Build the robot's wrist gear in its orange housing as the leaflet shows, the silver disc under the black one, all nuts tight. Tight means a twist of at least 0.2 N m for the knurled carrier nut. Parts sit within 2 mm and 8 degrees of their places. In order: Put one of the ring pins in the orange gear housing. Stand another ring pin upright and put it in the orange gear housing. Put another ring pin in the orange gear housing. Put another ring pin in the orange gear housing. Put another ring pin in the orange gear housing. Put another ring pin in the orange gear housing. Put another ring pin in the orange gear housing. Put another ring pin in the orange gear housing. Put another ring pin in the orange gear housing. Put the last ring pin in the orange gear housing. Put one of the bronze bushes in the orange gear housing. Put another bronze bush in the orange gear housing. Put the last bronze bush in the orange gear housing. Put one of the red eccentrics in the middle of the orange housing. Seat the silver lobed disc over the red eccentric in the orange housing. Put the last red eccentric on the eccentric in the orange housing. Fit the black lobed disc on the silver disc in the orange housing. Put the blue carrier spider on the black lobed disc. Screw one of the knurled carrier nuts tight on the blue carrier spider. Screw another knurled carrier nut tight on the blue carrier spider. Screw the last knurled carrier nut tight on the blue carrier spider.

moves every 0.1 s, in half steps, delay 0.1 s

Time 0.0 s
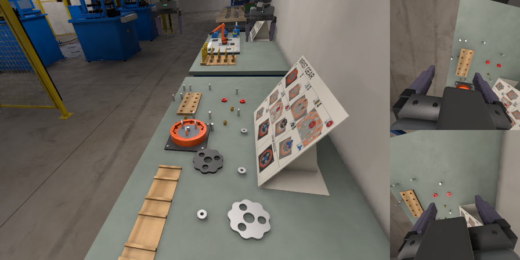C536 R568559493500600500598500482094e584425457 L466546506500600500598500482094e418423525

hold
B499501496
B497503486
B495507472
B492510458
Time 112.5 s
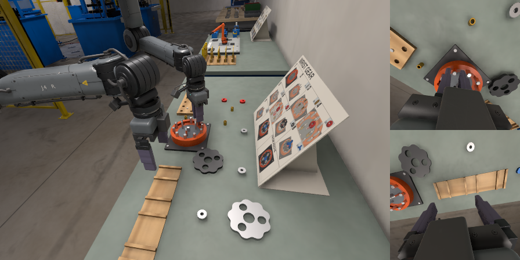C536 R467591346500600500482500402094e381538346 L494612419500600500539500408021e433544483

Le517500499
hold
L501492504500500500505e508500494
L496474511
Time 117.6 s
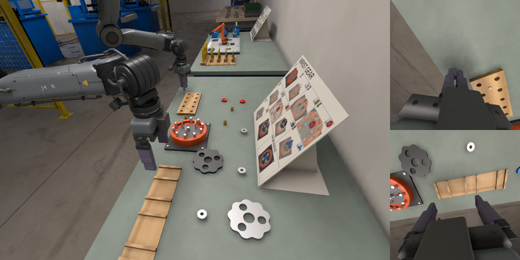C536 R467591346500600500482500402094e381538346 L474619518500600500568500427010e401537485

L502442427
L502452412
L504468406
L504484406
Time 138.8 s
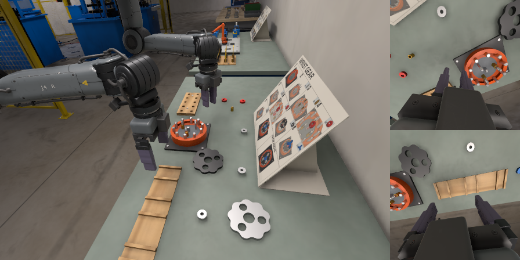C536 R467591346500600500482500402094e381538346 L512600432500600499432499426028e438543469

L575500576500456500500
L575506576502458501500
L574522574503460499500
L569540566501462498500
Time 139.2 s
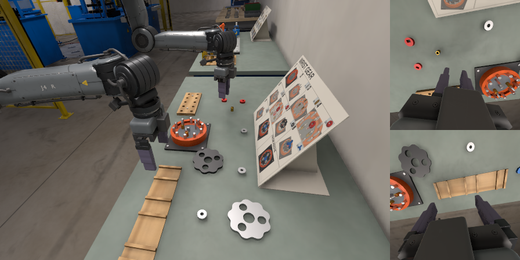C536 R467591346500600500482500402094e381538346 L527602447500600500456500410028e447543473

L548560550500472500500
L528568531500484500500
L511556512501492498500
L503536503
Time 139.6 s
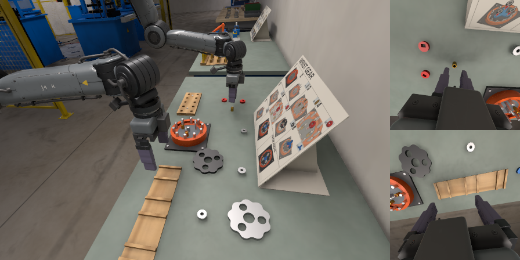C536 R467591346500600500482500402094e381538346 L534615455499600500470500405028e456541483

L498518499
hold
hold
hold
hold
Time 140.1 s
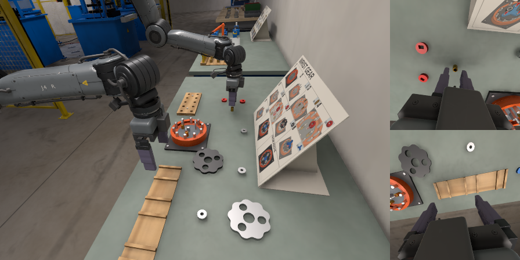C536 R467591346500600500482500402094e381538346 L534617455500600500470500405028e456541485

L500508500
L500516500
L500526500
L498532499
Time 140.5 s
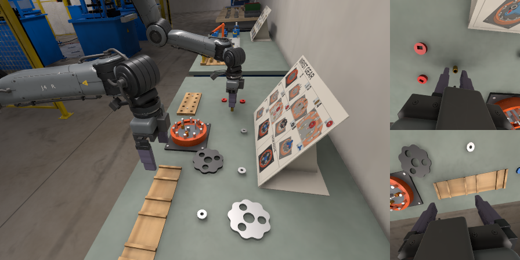C536 R467591346500600500482500402094e381538346 L534621454500600500470500405028e457540486

L500526500
L500518500
hold
hold
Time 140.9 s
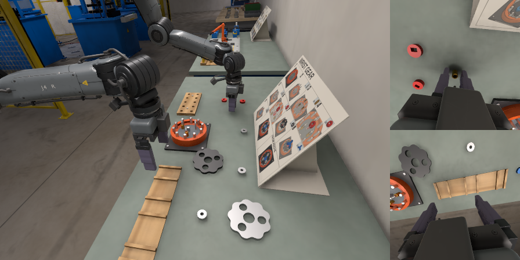C536 R467591346500600500482500402094e381538346 L534625454500600500470500405028e459540487

L500500500500500500471
hold
hold
hold
hold
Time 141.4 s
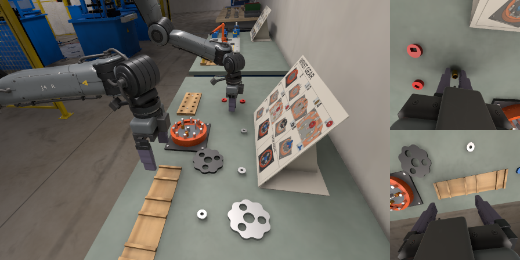C536 R467591346500600500482500402094e381538346 L534625454500600500470500405013e459540487

hold
hold
hold
L494494494
L487484487
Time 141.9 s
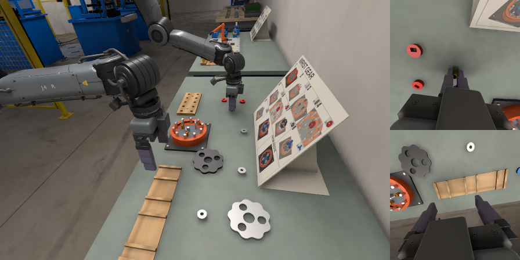C536 R467591346500600500482500402094e381538346 L534624454500600500470500405013e458540486

L476468477
L467454468
L457442458
L451434452
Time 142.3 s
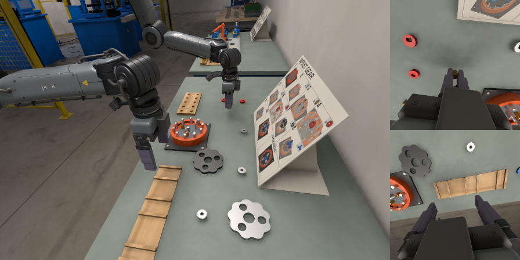C536 R467591346500600500482500402094e381538346 L527614447500600500470500405013e449542482

L448440448
L446452448
L447468446
L447484446
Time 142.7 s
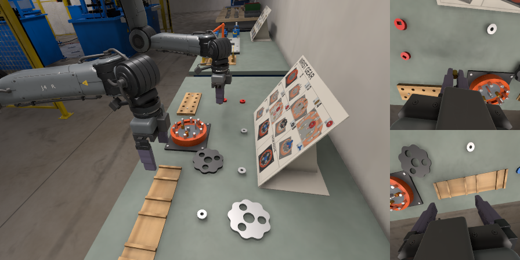C536 R467591346500600500482500402094e381538346 L514603434500600500470500405013e438544475

L448494448
L448498448
L447500446
L446500448
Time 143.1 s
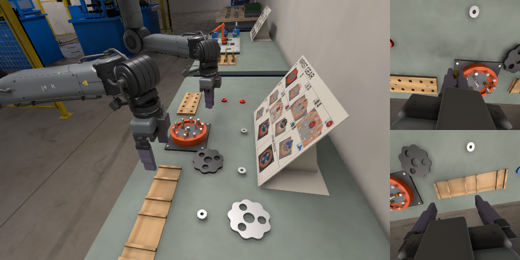C536 R467591346500600500482500402094e381538346 L503603423500600500470500405013e434544476

L449500451
L454500455
L464500462
L474500472
